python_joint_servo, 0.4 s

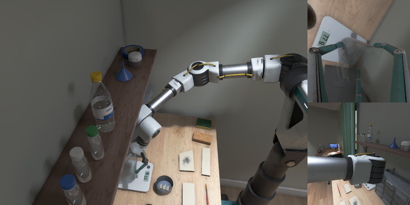R joints 78 13 -98 58 -111 53 -124, 732 44 116, 43 13 -89, 90 -6 43, 117, tips 0 -62 199, 50 33 199, -64 36 199. Torso joints 544. Base. Camera 538 643 1089, 6 -75 -66, -100 -8 0
arm.servo_j([1.363, 0.230, -1.706, 1.020, -1.946, 0.920, -2.160])
arm.gripper.move(0.117)
arm.move_thumb(0.000, -0.062, 0.199)
arm.move_index(0.050, 0.033, 0.199)
arm.move_middle(-0.064, 0.036, 0.199)
torso.move(0.544)
base.move(0.000, 0.000, 0.000)

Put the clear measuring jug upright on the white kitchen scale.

arm.servo_j([1.363, 0.232, -1.706, 1.025, -1.948, 0.918, -2.156])
arm.gripper.move(0.121)
arm.move_thumb(0.000, -0.064, 0.199)
arm.move_index(0.051, 0.034, 0.199)
arm.move_middle(-0.065, 0.036, 0.199)
